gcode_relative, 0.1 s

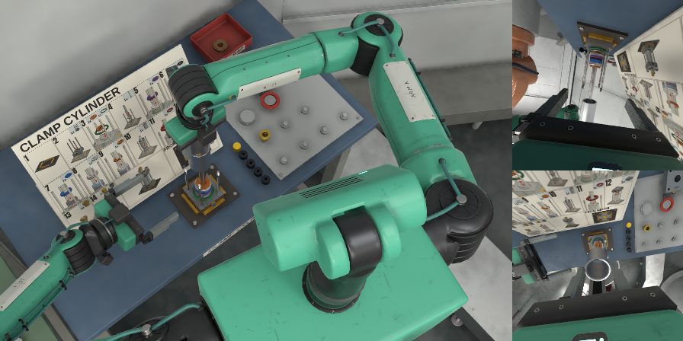R 481 19 262, 0 0 -100, 21 -98 0, 47. L 464 134 137, 26 -94 -21, 96 26 0, 110. Base. Camera -90 230 1436, 36 -22 -91, -46 -89 4

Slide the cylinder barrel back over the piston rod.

T1 G91 G1 X0.2 Y-0.7 Z-3.4 A0.0 B0.0 C0.0 S39.4
